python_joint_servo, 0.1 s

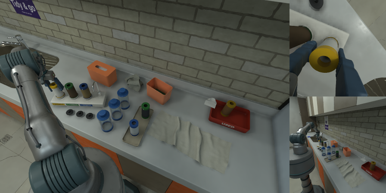R joints -65 67 56 0 57 31, 339 660 118, 0 0 -100, -56 83 0, 56. Torso joints 391. Base. Camera 49 -263 901, 56 33 -76, 53 -85 1
arm.servo_j([-1.132, 1.169, 0.978, 0.005, 0.990, 0.535])
arm.gripper.move(0.056)
torso.move(0.391)
base.move(0.000, 0.000, 0.000)

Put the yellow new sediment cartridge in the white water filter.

arm.servo_j([-1.131, 1.170, 0.980, 0.006, 0.988, 0.534])
arm.gripper.move(0.072)
